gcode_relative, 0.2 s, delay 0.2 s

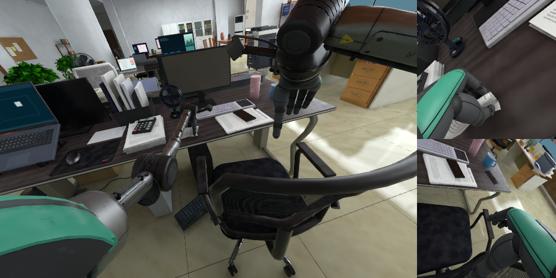R 528 70 1024, 0 0 -100, 100 0 0, 96, tips 15 -12 123, 21 106 124, 4 106 125, -13 107 122, -28 104 102. L 698 514 765, 0 1 -100, -66 -75 -1, 2, tips 15 -36 124, 21 -52 125, 4 -55 125, -12 -49 122, -28 -50 110. Camera 179 47 1221, 65 47 -60, 50 -86 -12

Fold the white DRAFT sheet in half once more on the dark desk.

T2 G91 G1 X-0.5 Y0.5 Z1.7 A0.0 B0.0 C0.0 S2.0
T2 M100 (middle) 0.0 1.3 -0.2
